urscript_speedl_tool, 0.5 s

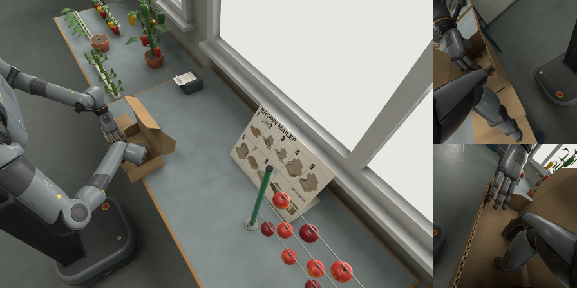R -343 1076 710, 1 100 1, -25 0 97, 50, tips 17 13 123, 27 80 124, 6 80 124, -16 80 121. L -512 1061 851, -15 97 19, -62 -24 75, 96, tips 17 13 122, 33 -143 95, 6 -153 101, -22 -144 97. Base. Camera 1895, 1 80 60, 100 -2 0

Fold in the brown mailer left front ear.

speedl(in_tool([0.000, 0.000, 0.000, 0.00, 0.00, 0.00]), a=5) # right
rq_move(163) # right
set_thumb([-0.001, 0.000, 0.002]) # right
set_index([0.000, -0.002, 0.002]) # right
set_middle([0.000, 0.000, 0.000]) # right
set_ring([0.000, 0.000, 0.000]) # right
speedl(in_tool([-0.040, 0.062, -0.092, 0.00, 0.00, 0.00]), a=5) # left
rq_move(0) # left
set_thumb([0.000, 0.000, 0.000]) # left
set_index([-0.002, 0.013, 0.016]) # left
set_middle([0.000, 0.000, 0.000]) # left
set_ring([0.000, 0.000, 0.000]) # left
set_base([0.000, 0.000, 0.000])
